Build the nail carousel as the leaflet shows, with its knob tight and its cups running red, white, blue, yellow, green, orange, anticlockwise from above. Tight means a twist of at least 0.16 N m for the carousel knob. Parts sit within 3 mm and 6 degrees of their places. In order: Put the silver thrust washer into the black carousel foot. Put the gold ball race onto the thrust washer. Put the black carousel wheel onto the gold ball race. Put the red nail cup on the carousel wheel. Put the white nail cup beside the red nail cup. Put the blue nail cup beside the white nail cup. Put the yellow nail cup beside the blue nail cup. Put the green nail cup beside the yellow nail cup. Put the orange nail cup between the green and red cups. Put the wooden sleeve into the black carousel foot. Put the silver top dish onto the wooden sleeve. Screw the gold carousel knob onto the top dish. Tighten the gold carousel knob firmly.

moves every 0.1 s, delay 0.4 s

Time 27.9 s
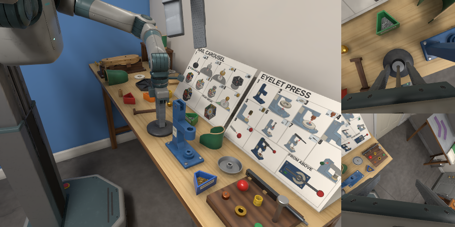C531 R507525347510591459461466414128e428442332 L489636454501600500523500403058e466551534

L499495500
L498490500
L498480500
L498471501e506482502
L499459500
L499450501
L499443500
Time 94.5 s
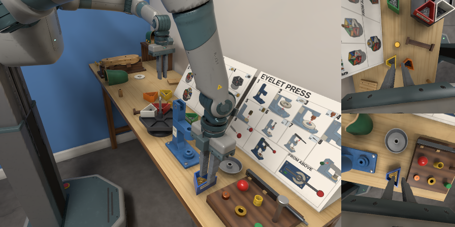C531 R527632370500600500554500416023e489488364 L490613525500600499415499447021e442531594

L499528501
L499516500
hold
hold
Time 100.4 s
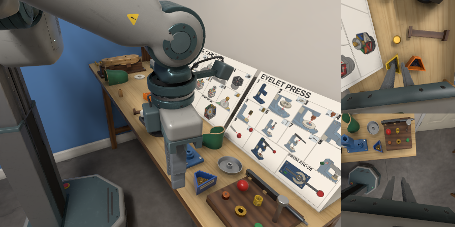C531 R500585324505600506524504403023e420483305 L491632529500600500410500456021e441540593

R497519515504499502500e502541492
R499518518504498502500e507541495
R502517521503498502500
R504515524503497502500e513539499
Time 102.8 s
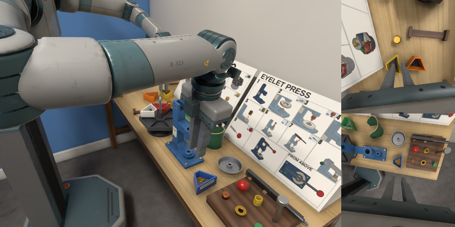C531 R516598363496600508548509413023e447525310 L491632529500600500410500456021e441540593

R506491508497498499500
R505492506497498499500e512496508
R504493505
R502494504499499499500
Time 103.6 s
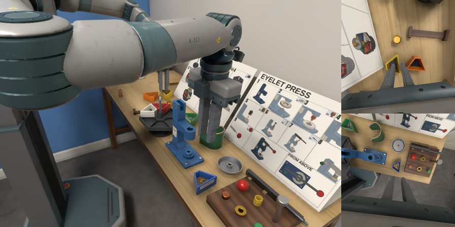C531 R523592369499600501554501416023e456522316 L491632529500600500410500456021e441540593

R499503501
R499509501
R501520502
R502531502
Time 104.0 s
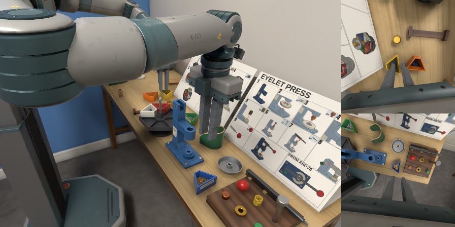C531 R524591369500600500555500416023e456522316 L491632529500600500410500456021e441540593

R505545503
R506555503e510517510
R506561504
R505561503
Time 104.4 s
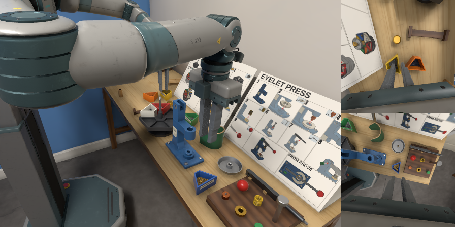C531 R524595370500600500555500416023e457524317 L491632529500600500410500456021e441540593

R503556502
R500547501
R499533501
R499521501
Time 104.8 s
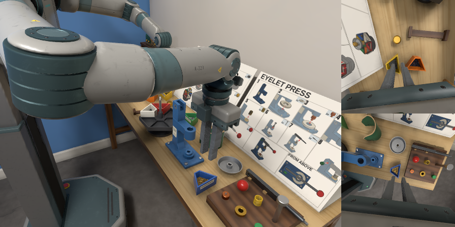C531 R526612370499600500555500416023e460528319 L491632529500600500410500456021e441539593

R499510501
hold
hold
hold
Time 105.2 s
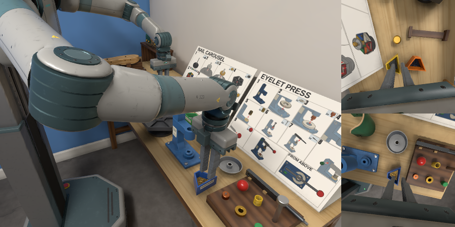C531 R527629371499600500555500416023e462535322 L491632529500600500410500456021e441539593

hold
hold
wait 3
R499501500
R499504499
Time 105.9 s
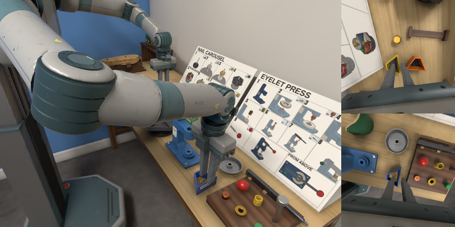C531 R527632371500600500555500416023e462536323 L491632529500600500410500456021e441539593

R499508499
R499511499
R499513500
R499512501
R499510501
R499508500e504502504
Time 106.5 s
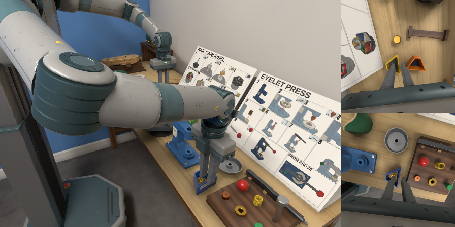C531 R527634370500600500555500416023e462537323 L491632529500600500410500456021e441539593

R499505500
hold
hold
R499498501500500500477
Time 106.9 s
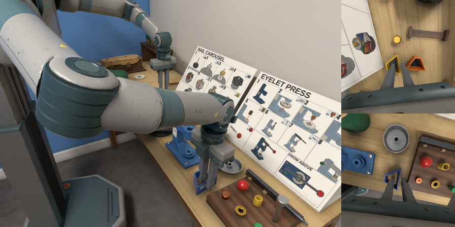C531 R527639370500600500555500416023e462539324 L491632529500600500410500456021e441539593

hold
hold
hold
hold
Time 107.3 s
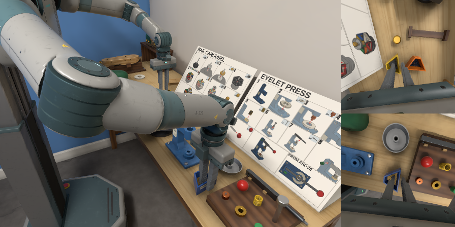C531 R527640370500600500555500416023e463539324 L491632529500600500410500456021e441540593

hold
R499495500
R499491500
R499485501
R498480501
R498471501
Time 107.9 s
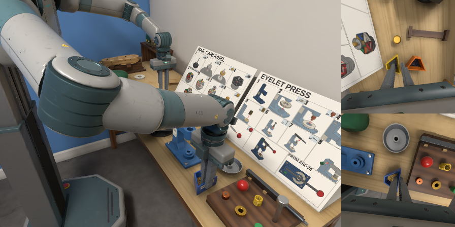C531 R527640370500600500555500416008e463539324 L491632529500600500410500456021e441540593

R497463501
R492453503500501500500
R485448505500503500500
R474456509500510500500
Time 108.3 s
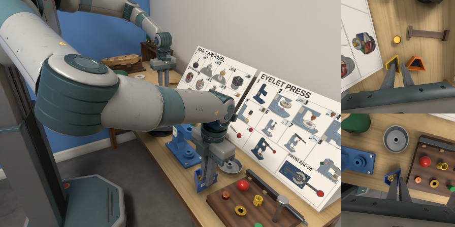C531 R527636370500600500555500416008e462537323 L491632529500600500410500456021e441540593

R464469513500516501500
R455482517500521501500
R450488519500522501500e487493489
R448491522501523501500
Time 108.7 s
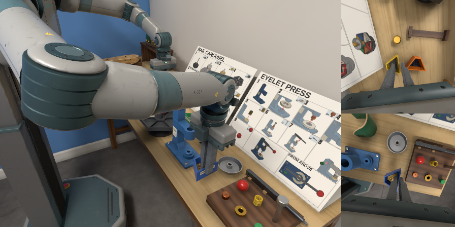C531 R525622371500600500554500416008e460532320 L491632529500600500410500456021e441540593

R449492524501523501500
R452493528501523501500
R456494531500523501500
R462495533500523501500
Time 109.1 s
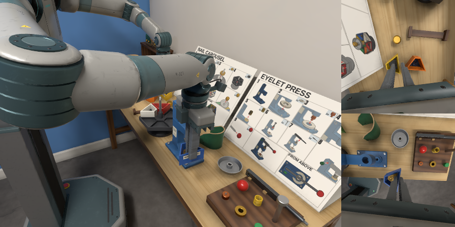C531 R510613377501600499532499405008e453528314 L491632529500600500410500456021e441540593

R468497534500523501500
R474498536500523500500
R477499539500523500500
R480499542501523500500
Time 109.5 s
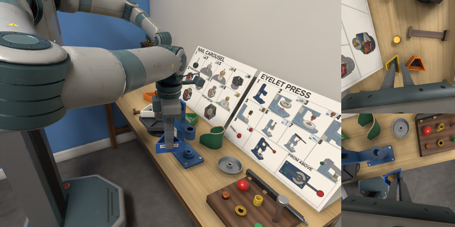C531 R496612385500600500508500400008e452528313 L491632529500600500410500456021e441540593

R482499544501523500500e530513529
R484499545501523500500
R483499545500523500500
R483500545500523500500
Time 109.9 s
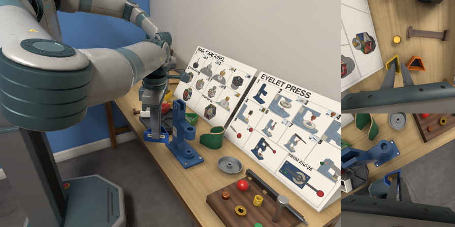C531 R487611397500600499481499402008e457532318 L491632529500600500410500456021e441540593

R484499545501523500500
R484499545501523500500e529516542
R484499544501523500500
R484499543500522500500
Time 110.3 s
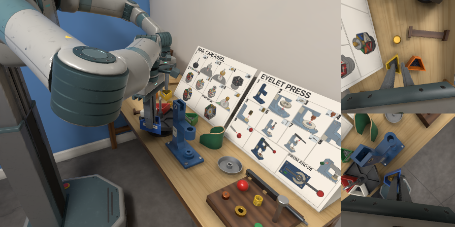C531 R481611413500600500452500412008e471538331 L491632529500600500410500456021e441540593

R485499542500522500500
R487501536500519500500 L499499500
R490503529500517500500
R494505521501512500500
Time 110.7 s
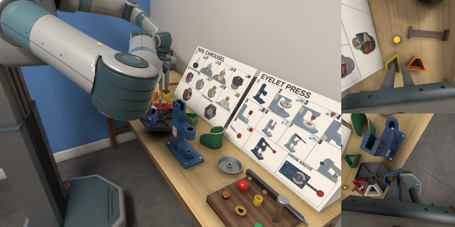C531 R477611427500600500433500426008e478542342 L491632529500600500410500456021e441540593

R497507515501507500500
R499510509
R500513506500501500500
R502514504
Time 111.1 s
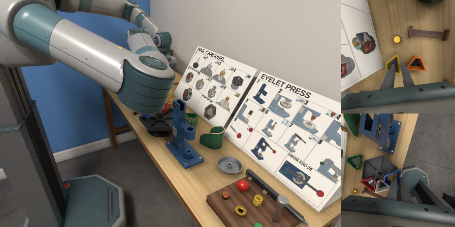C531 R473612439500600500417500444008e485548356 L491632529500600500410500456021e441540593

R503514503
R502513502
R502512502e499503502
hold
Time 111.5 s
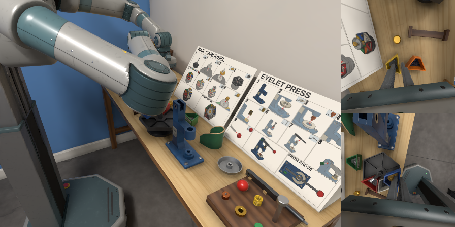C531 R472615444499600500414500449008e486552360 L491632529500600500410500456021e441540593

R500503501
R499500500
hold
hold
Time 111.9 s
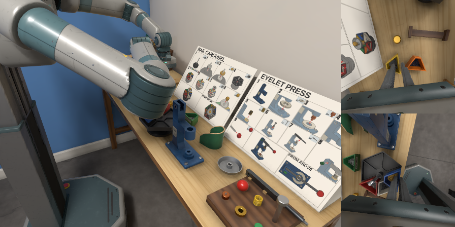C531 R474621444499600500414499449008e485554361 L491632529500600500410500456021e441540593

hold
hold
hold
R499499499
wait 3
R499501500500501499500
R499502500
R499504500500501500500
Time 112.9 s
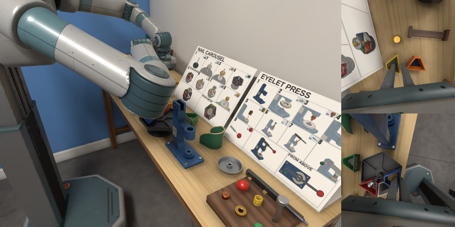C531 R474622445500600500414500449008e485554361 L491632529500600500410500456021e441540593

R499504500
R499505500
R499505500
R499505500
R499505500
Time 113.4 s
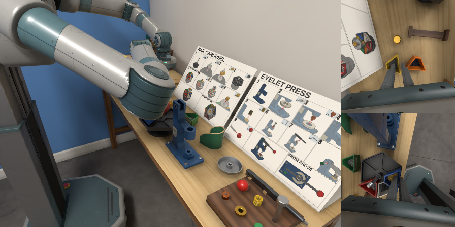C531 R474623445500600500413500450008e484555361 L491632529500600500410500456021e441540593

R499505500
R499504500
hold
hold
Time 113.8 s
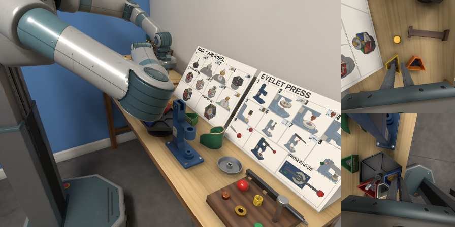C531 R474624445500600500413500450008e484556361 L491632529500600500410500456021e441540593

R499501499500500500515
R499500499500500500513
hold
R499499500
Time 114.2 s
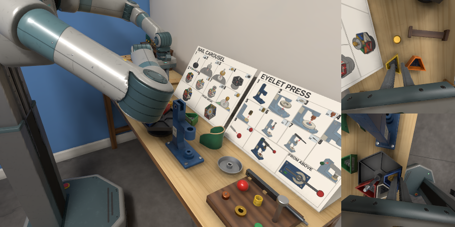C531 R474626445500600500413500450008e484557361 L491632529500600500410500456021e441540593

hold
hold
hold
hold
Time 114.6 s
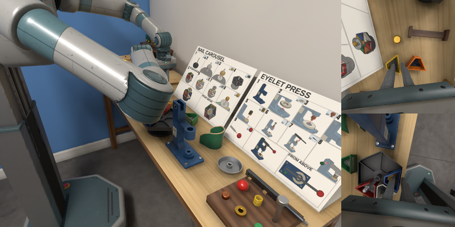C531 R474626444500600500413500450021e483557360 L491632529500600500410500456021e441540593

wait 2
R499494500
R499488500
R499478500
R499468500
R498455500
R499444500e514467505
R498436501
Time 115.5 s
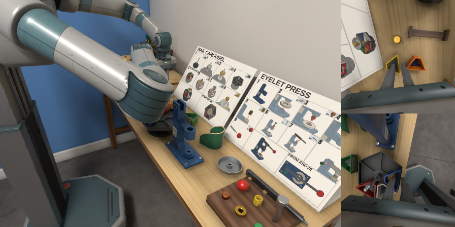C531 R474624444500600500413500450021e484555361 L491632529500600500410500456021e441540593

R500433500
R505436495499498500500
R512443490499496500505
R519459484499490501500
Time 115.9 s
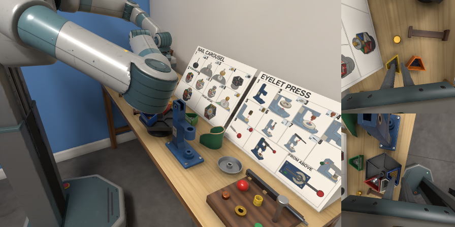C531 R474612445500600500413500450021e487549361 L491632529500600500410500456021e441540593

R524474481500484501500
R529487477500479501500
R534494474500478500500
R536498473500478499500
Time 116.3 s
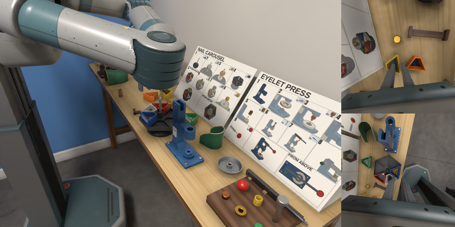C531 R476590443501600500414501449024e491535361 L491632529500600500410500456021e441540593

R536499473500478499500
R536499473500477499500
R536499472500477499504
R537499472499478499500
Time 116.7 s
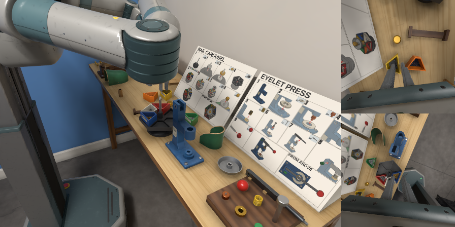C531 R487583435499600500429500429026e486530350 L491632529500600500410500456021e441540593

R538499472499478499500
R539499472499478500500
R538500472500477500500
R538500472500477499500e494494491
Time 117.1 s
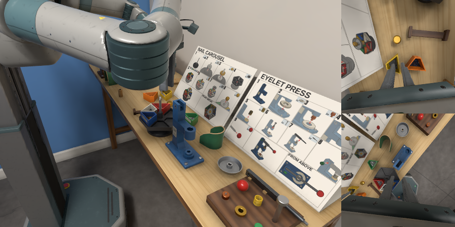C531 R500583426500600501450500413030e481529343 L491632529500600500410500456021e441540593

R537499472500477499500
R537498472500478499500
R537499472500478499505
R537499473500478499500
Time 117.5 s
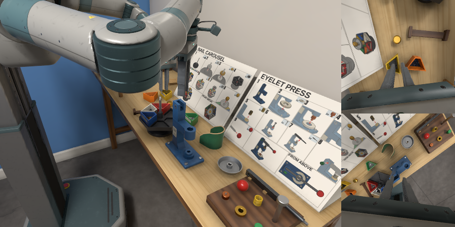C531 R511583417499600500471500404030e479528339 L491632529500600500410500456021e441540593

R537499474500478499500
R537498474500478499500
R535498475499479499500
R531499478499481499500
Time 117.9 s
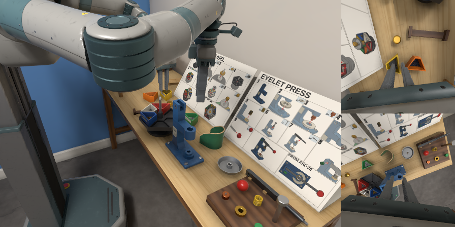C531 R526583406499600500501500400035e477526337 L491632529500600500410500456021e441540593

R525499482499484499500
R517499487500489499500
R511499492500493499500
hold
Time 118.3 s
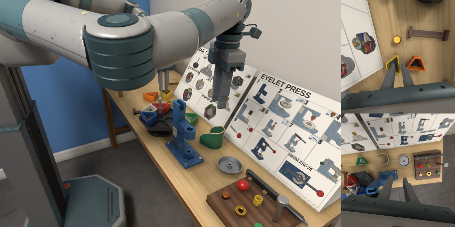C531 R539583397499600501526501404035e478526338 L491632529500600500410500456021e441540593

hold
R499498500
hold
hold
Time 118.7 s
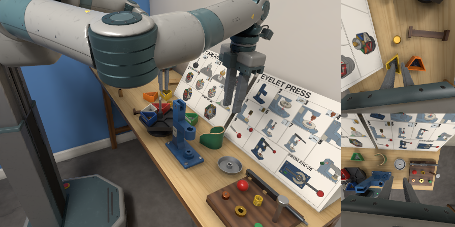C531 R545584393499600500538501408035e479525338 L491632529500600500410500456021e441540593

hold
hold
hold
R498499502
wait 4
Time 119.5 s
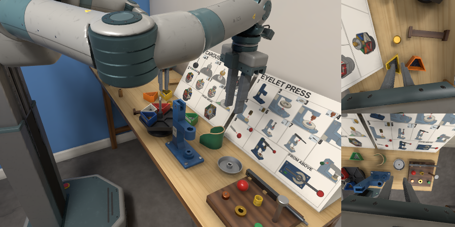C531 R545584392500600500539500408035e479525339 L491632529500600500410500456021e441539593

L499504500
R499498500 L498508501
L498513501
L498515501
L499515501
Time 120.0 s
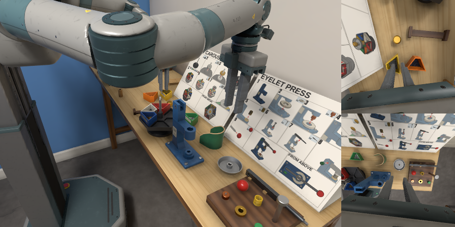C531 R545584393500600500539500408035e479525339 L491632529500600500410500456021e441539593

L500513501
L499508500
hold
hold
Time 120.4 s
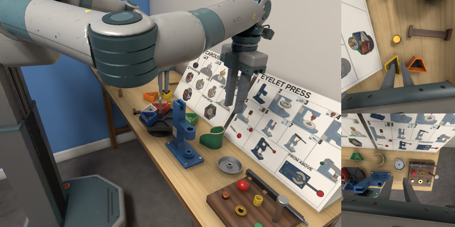C531 R545583392500600500539500408035e479525339 L491637529500600500410500456021e441543592

L499500501500500500479
hold
hold
hold
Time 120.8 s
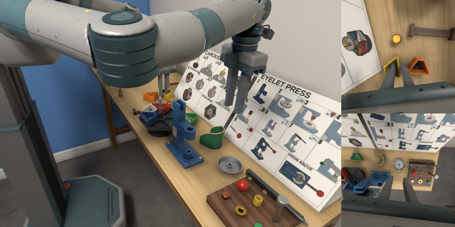C531 R545583392500600500539500408035e479525339 L491640529500600500410500456021e441544591

L499500501
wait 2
L499496501
L499491501
L499485501
L499479500
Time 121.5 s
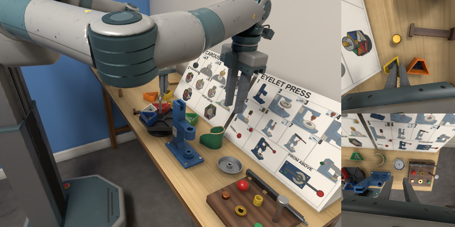C531 R545583392500600500539500408035e479525339 L491640529500600500410500456008e441544591

L499470500
L499461500
L499449499e502471506
L499440496
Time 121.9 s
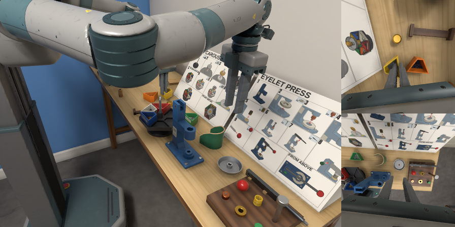C531 R545584393500600500539500408035e479525339 L491637529500600500410500456008e441543592

L499437487500497500500
L498441476500493500500
L498452461500487500500e523476480
Re502500503 L498462450500482500500
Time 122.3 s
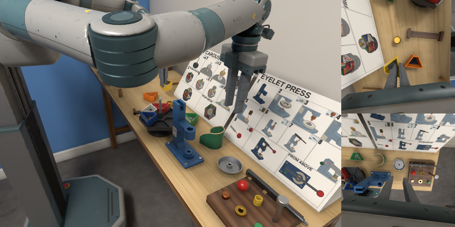C531 R545583392500600500539500408035e479525339 L491623529500600500410500456008e441537594

L499470441500478500500
L499474435499477500500
L498478433499477500500
R498499501 L498481432499477500500
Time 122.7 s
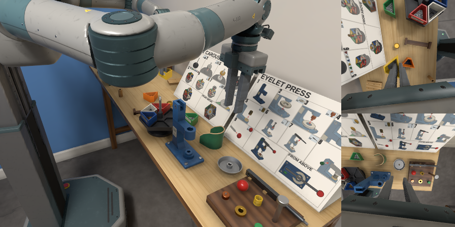C531 R545583393500600500539500408035e479525339 L491605520500600500415500447008e445526592

L498483433500477500500
L499485433500477500500
L498488434500477500500
L498492434499478499500e522498442
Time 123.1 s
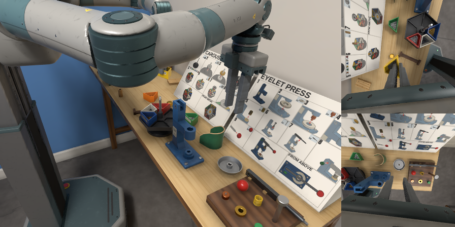C531 R545584392500600500539500408035e479525339 L491596498500600500432500426008e456522578

L497496434499478499500
L497498434499478499500
L497498435499478499500
L497499437499479499500
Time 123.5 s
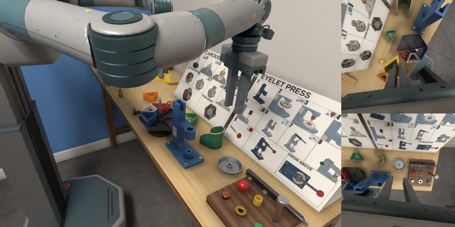C531 R545584392500600500539500408035e479525339 L490592475500600500455500411008e466521558

L497502443500480499500e506503445
L497508451500482500500
L497519467499488500500
L498530482
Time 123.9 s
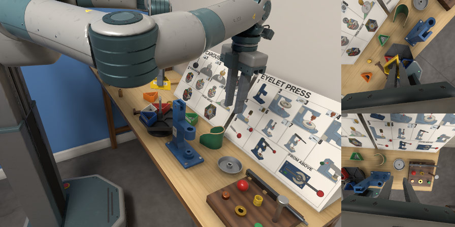C531 R545584392500600500539500408035e479525339 L490591452500600500480500402008e472521537

L498538495499498499500
L499540500
L498540502
L498536502e497521497
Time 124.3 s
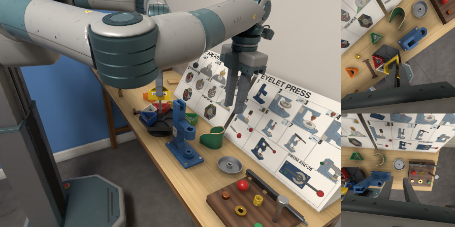C531 R545584392500600500539500408035e479525339 L489595436500600500498500400008e473523520

L498530502
L499523501
L499518502
L499516501
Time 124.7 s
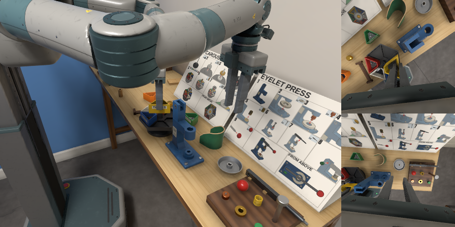C531 R545584393500600500539500408035e479525339 L489609436500600500499500400008e472532518

L498514501
L499511501
L499507501
hold
